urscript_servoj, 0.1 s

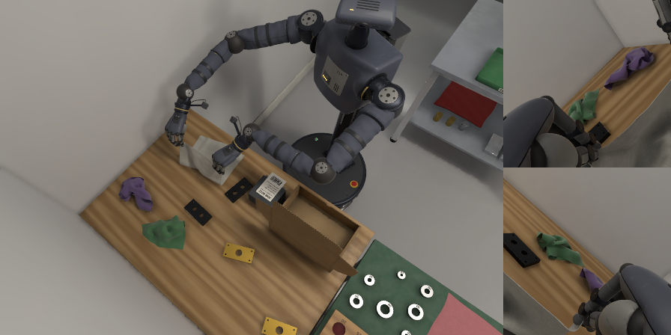R joints 71 38 -77 59 108 -32 -33, 741 -206 134, 23 25 -94, 77 55 33, 0, tips 11 53 122, 21 49 125, 1 51 126, -12 47 122, -27 49 110. L joints 72 14 -88 85 17 -72 83, 659 -19 136, 33 -1 -94, -94 0 -33, 0, tips 16 -49 124, 22 -55 127, 5 -43 123, -13 -47 122, -27 -49 109. Torso joints 730. Base. Camera 817 621 1386, -20 -40 -89, -85 52 -5
servoj([1.2392, 0.6565, -1.3482, 1.0235, 1.8778, -0.5595, -0.5826]) # right
rq_move(255) # right
set_thumb([0.011, 0.053, 0.122]) # right
set_index([0.021, 0.049, 0.125]) # right
set_middle([0.001, 0.051, 0.126]) # right
set_ring([-0.012, 0.047, 0.122]) # right
set_little([-0.027, 0.049, 0.110]) # right
servoj([1.2571, 0.2469, -1.5338, 1.4893, 0.2965, -1.2534, 1.4492]) # left
rq_move(255) # left
set_thumb([0.016, -0.049, 0.124]) # left
set_index([0.022, -0.055, 0.127]) # left
set_middle([0.005, -0.043, 0.123]) # left
set_ring([-0.013, -0.047, 0.122]) # left
set_little([-0.027, -0.049, 0.109]) # left
set_torso([0.730])
set_base([0.000, 0.000, 0.0000])

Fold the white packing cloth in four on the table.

servoj([1.1831, 0.7127, -1.3292, 1.1072, 1.8766, -0.4958, -0.6010]) # right
set_thumb([0.018, 0.076, 0.110]) # right
set_index([0.019, 0.032, 0.117]) # right
set_middle([0.005, 0.041, 0.121]) # right
servoj([1.2255, 0.2385, -1.5597, 1.5251, 0.2185, -1.2903, 1.4954]) # left
set_thumb([0.019, -0.075, 0.110]) # left
set_index([0.019, -0.032, 0.117]) # left
set_middle([0.005, -0.039, 0.121]) # left
set_base([0.000, 0.000, -0.0001])
